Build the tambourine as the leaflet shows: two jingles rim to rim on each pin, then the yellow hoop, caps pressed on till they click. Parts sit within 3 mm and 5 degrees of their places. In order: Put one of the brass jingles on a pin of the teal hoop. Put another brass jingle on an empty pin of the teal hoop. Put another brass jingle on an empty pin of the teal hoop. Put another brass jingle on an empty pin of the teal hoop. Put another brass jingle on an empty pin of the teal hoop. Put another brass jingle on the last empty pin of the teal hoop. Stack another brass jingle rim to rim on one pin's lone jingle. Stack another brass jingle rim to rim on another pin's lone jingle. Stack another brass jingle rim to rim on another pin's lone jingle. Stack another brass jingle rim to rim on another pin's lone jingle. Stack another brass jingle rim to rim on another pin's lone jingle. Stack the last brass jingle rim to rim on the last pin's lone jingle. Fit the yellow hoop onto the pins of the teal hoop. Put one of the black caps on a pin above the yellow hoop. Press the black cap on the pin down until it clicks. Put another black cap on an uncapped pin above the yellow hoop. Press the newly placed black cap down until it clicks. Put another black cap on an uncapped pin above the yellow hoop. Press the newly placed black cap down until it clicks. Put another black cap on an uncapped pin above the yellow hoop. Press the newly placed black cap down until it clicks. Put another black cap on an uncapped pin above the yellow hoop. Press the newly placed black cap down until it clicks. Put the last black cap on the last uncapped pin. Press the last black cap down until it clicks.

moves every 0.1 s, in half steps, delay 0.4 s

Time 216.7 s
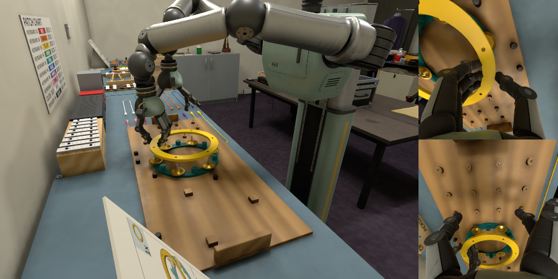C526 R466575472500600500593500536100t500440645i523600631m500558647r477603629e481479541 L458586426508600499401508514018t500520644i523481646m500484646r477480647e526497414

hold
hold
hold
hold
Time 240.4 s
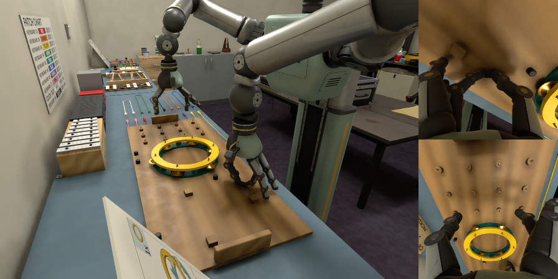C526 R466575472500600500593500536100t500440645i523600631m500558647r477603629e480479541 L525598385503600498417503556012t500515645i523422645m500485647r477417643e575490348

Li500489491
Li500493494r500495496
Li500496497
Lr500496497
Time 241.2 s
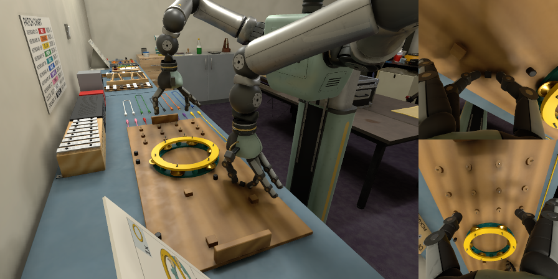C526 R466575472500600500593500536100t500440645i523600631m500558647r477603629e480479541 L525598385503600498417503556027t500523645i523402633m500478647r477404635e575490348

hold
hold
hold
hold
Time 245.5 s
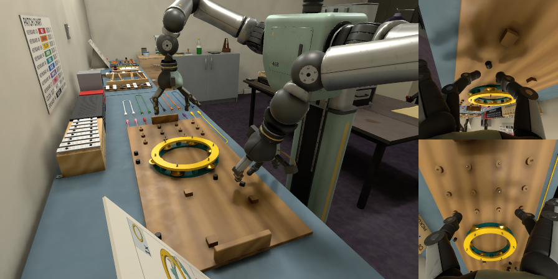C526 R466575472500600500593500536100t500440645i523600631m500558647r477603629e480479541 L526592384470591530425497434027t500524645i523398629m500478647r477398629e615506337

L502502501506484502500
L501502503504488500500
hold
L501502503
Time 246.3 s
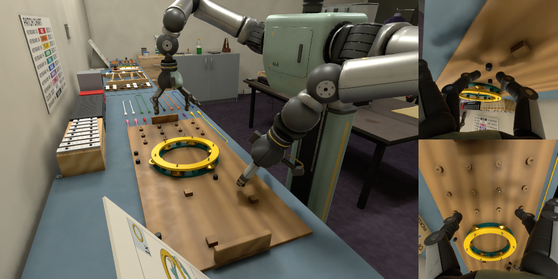C526 R466575472500600500593500536100t500440645i523600631m500558647r477603629e480479541 L526594384459587529447503415027t500524645i523398629m500478647r477398629e623511338

hold
hold
hold
hold
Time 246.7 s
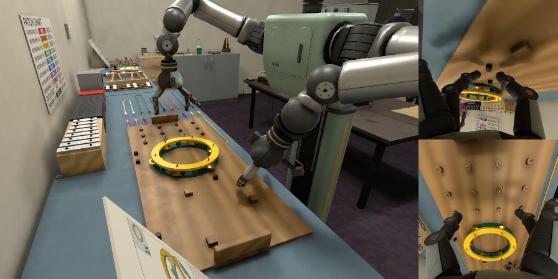C526 R466575472500600500593500536100t500440645i523600631m500558647r477603629e480479541 L526594384459587529447503415027t500524645i523398629m500478647r477398629e623511338

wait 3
L499500502
L499502502
L502504501
L502506501
L502508501
L502508501
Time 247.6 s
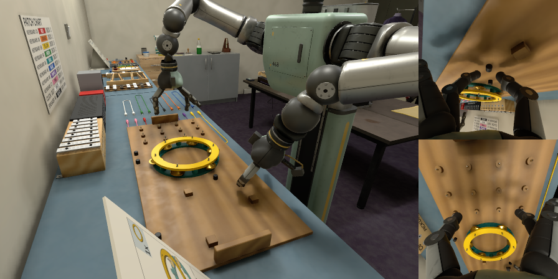C526 R466575472500600500593500536100t500440645i523600631m500558647r477603629e480479541 L526594384459587529447503415027t500524645i523398629m500478647r477398629e623511338

L501508503
L501508503
L501506503
L500502500
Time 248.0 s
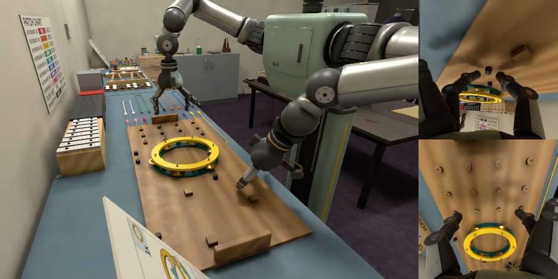C526 R466575472500600500593500536100t500440645i523600631m500558647r477603629e480479541 L526596384459587529447503415027t500524645i523398629m500478647r477398629e623511338

L502502501
hold
hold
hold
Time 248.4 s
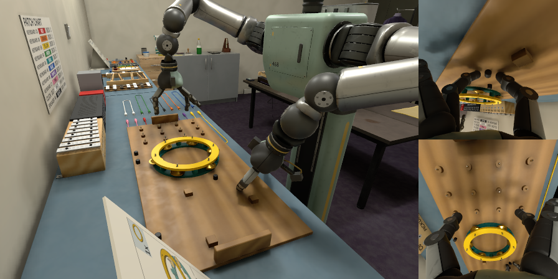C526 R466575472500600500593500536100t500440645i523600631m500558647r477603629e480479541 L526598384459587529447503415027t500523645i523398629m500478647r477398629e622512338

Lt500502500
hold
hold
Lt500502501
L501502503
hold
L502504504
hold
hold
Lt500503501
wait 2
Lt500498501m500503500
L502502501t500496500m500505500
hold
Lt500495500m500505500
Lm500505500
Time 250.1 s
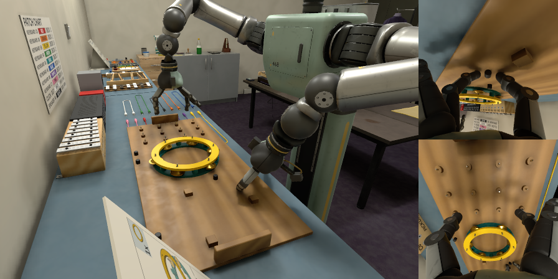C526 R466575472500600500593500536100t500440645i523600631m500558647r477603629e480479541 L526598384459587528447503415027t500523645i523398629m500478647r477398629e622512338

Lt500495500m500505500
Lt500495500m500505500
Lt500495500m500505500
Lt500495500m500505500
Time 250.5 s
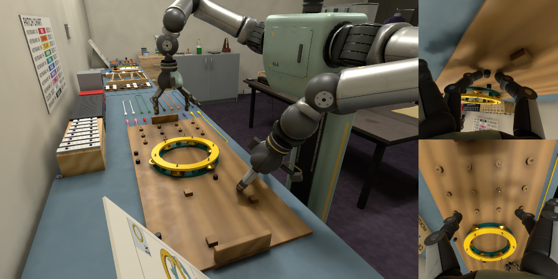C526 R466575472500600500593500536100t500440645i523600631m500558647r477603629e480479541 L526598384459587528447503415020t500521645i523398629m500483647r477398629e622512338

Lt500495500m500505500
Lt500498499m500502499
Lt500496498i500502502m500507497r500502502
Lt500494497i500506505m500510495r500506505
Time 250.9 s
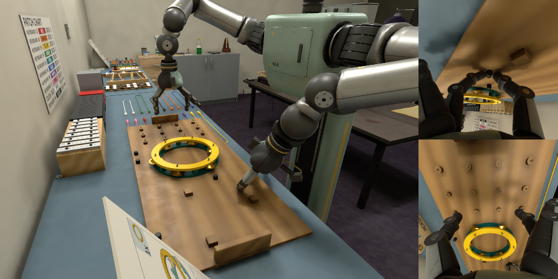C526 R466575472500600500593500536100t500440645i523600631m500558647r477603629e480479541 L526598384459587528447503415011t500517645i523398629m500488647r477398629e622512338

hold
Li500506505m500508497r500506505
Li500506505r500506505
Li500506505r500507505
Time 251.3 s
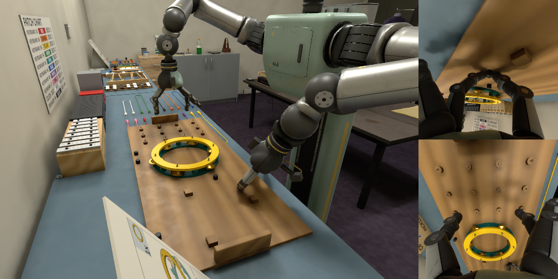C526 R466575472500600500593500536100t500440645i523600631m500558647r477603629e480479541 L526598384459587528447503415009t500516645i523398630m500490647r477398629e622512338

Li500504503r500507505
hold
Li500499499r500505503
hold
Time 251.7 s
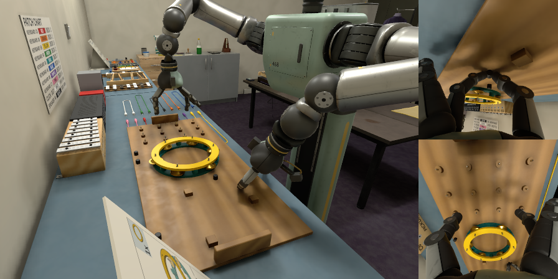C526 R466575472500600500593500536100t500440645i523600631m500558647r477603629e480479541 L526598384459587529447503415007t500515644i523404635m500491646r477404635e622512338

Lt500495499i500501500
Li500502501r500502501
Li500504502
Li500505503
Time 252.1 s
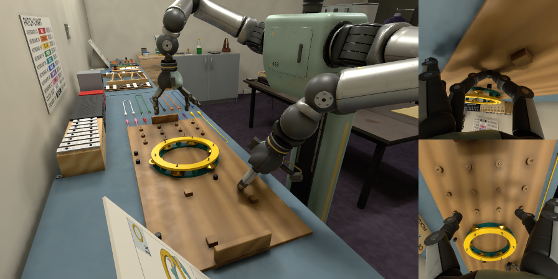C526 R466575472500600500593500536100t500440645i523600631m500558647r477603629e480479541 L526598384459587529447503415007t500515644i523408638m500491646r477412640e622512338

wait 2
L503500502
L505498503
L502494504
L502490504
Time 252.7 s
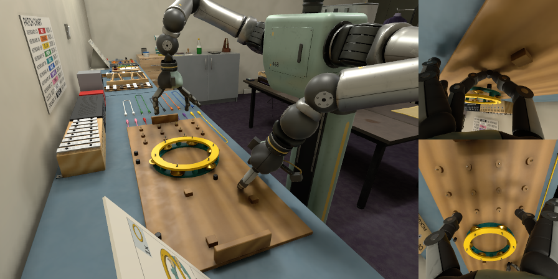C526 R466575472500600500593500536100t500440645i523600631m500558647r477603629e480479541 L526598384459587529447503415007t500515645i523413640m500491646r477414641e622512338

L501490503t500496499i500502501m500505498r500501501
Li500499500m500502499r500499499
L500496500i500498499r500497498
Li500496498m500501500r500496498
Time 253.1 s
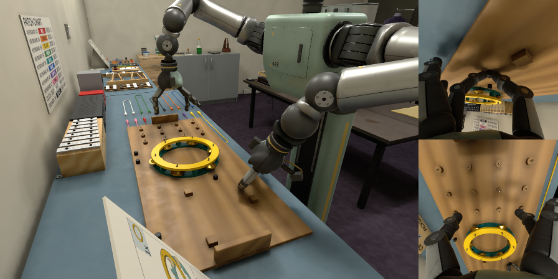C526 R466575472500600500593500536100t500440645i523600631m500558647r477603629e480479541 L526597384459587529447503415006t500515645i523414641m500491646r477414641e622512338

Li500497498m500502500r500496498
hold
Li500498498r500499499
Lt500499500
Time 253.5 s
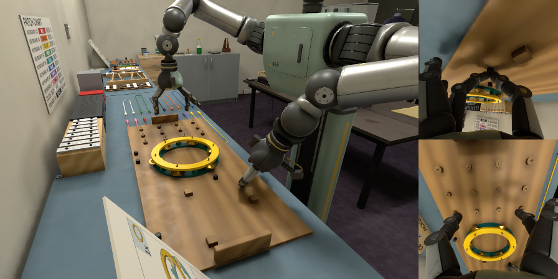C526 R466575472500600500593500536100t500440645i523600631m500558647r477603629e480479541 L526596384459587529447503415000t500512644i523413641m500495645r477414641e622512338

Lm500502499
hold
hold
L501494503
